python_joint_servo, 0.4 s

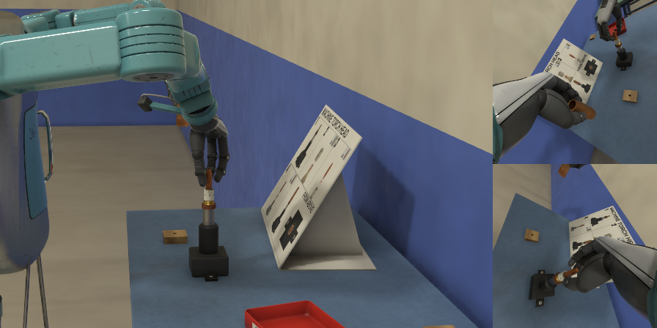R joints 109 28 -109 112 73 -43 39, 450 -2 189, 0 -1 -100, 57 82 -1, 26, tips 15 26 125, 24 67 125, 6 67 125. L joints 131 86 -113 119 100 -62 -4, 425 335 279, 1 0 -100, -79 61 0, 18, tips 15 -30 124, 23 -64 125, 7 -62 124. Torso joints 327. Base. Camera 302 -1497 545, 14 97 -22, 99 -14 2
right.servo_j([1.902, 0.481, -1.900, 1.950, 1.268, -0.747, 0.681])
right.gripper.move(0.026)
right.move_thumb(0.015, 0.026, 0.125)
right.move_index(0.024, 0.067, 0.125)
right.move_middle(0.006, 0.067, 0.125)
left.servo_j([2.287, 1.493, -1.966, 2.080, 1.753, -1.084, -0.077])
left.gripper.move(0.018)
left.move_thumb(0.015, -0.030, 0.124)
left.move_index(0.023, -0.064, 0.125)
left.move_middle(0.007, -0.062, 0.124)
torso.move(0.327)
base.move(0.000, 0.000, 0.000)

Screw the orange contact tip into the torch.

right.servo_j([1.766, 0.480, -1.753, 1.705, 1.886, -0.816, -0.448])
right.move_middle(0.006, 0.068, 0.125)
left.servo_j([2.287, 1.493, -1.965, 2.080, 1.754, -1.085, -0.077])
left.gripper.move(0.003)
left.move_thumb(0.017, -0.054, 0.115)
left.move_index(0.021, -0.050, 0.121)
left.move_middle(0.006, -0.050, 0.119)
